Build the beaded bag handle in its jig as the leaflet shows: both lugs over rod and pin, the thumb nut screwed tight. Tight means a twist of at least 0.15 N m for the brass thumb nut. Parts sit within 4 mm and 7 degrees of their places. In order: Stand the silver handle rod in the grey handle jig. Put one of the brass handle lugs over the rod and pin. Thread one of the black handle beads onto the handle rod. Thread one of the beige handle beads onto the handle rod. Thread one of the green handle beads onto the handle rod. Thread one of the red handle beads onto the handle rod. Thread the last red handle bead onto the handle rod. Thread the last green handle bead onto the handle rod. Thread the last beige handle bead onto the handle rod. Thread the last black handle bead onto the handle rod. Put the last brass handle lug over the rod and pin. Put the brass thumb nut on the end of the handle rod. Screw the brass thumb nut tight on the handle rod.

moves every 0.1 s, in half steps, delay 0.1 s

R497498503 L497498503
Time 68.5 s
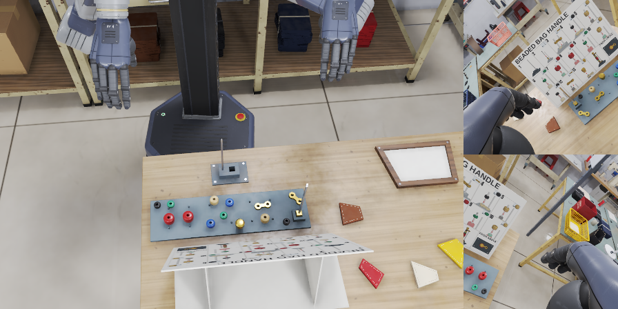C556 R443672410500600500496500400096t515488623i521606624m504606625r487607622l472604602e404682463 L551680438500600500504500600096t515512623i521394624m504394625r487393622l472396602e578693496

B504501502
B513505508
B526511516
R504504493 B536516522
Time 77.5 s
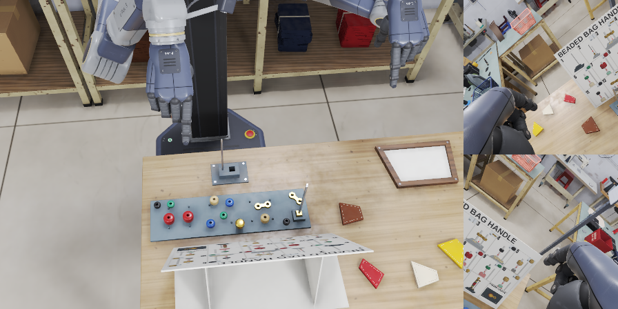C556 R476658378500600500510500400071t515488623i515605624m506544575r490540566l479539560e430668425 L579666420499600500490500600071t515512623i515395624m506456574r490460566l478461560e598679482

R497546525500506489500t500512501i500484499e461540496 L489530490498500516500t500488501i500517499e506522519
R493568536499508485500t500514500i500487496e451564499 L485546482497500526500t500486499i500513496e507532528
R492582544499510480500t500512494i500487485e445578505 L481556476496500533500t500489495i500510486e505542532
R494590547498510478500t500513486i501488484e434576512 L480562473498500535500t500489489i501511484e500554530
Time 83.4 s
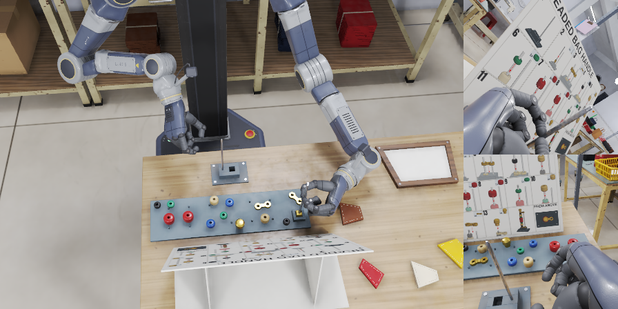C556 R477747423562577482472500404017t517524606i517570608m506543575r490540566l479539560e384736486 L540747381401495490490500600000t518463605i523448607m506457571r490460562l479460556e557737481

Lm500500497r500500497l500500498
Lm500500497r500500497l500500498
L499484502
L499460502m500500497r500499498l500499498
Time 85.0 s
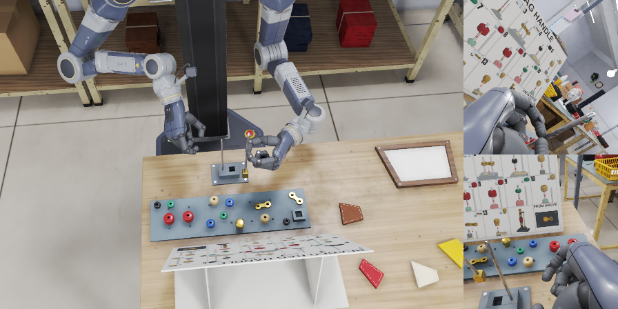C556 R476747423562577482472500404017t517524606i517570608m506543575r490540566l479539560e384735486 L502738412401495490490500599000t518463606i521449608m506456563r490457556l478459551e525748516

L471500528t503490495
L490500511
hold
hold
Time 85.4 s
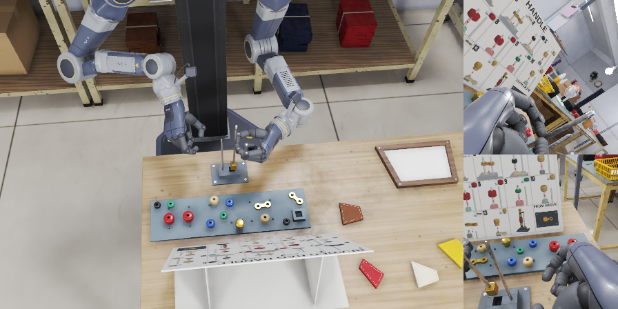C556 R476747423562577482472500404017t517524606i517570608m506543575r490540566l479539560e384735486 L498738415401495490490500600000t518463606i522448608m506456563r490457556l478459551e521748519

hold
L497502503504502500500
L495506502511502498500
L493510502514502497500
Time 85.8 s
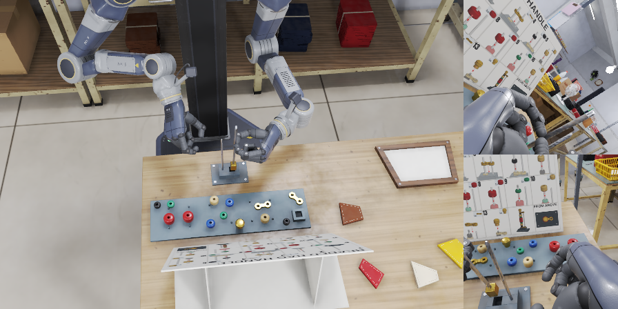C556 R476747423562577482472500404017t517524606i517570608m506543575r490540566l479539560e384735486 L498739415400496491491496600000t518463606i522448608m506456563r490457556l478459551e521748519

L493510502512502496500
L495510502508502496500
L497510503505502498500
hold
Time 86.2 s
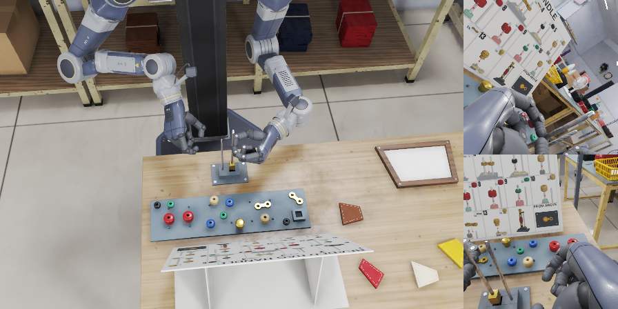C556 R476747423562577482472500404017t517524606i517570608m506543575r490540566l479539560e384735486 L496741415400499492493489599000t518463606i522448608m506456563r490457556l478459551e521748519

L499502502
hold
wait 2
L500498500499498497500
L500500500497496497500
